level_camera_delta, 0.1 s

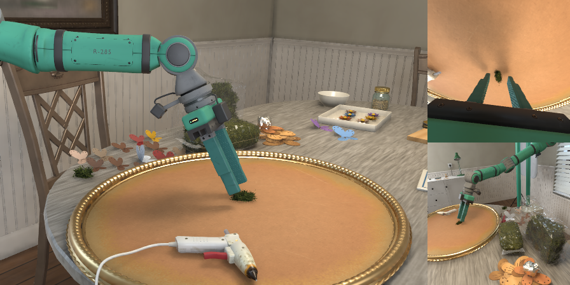R 59 339 874, 45 88 -14, 28 0 96, 48. Camera 1143, 1 28 96, 100 -4 0

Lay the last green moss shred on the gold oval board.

R481482505501501501500
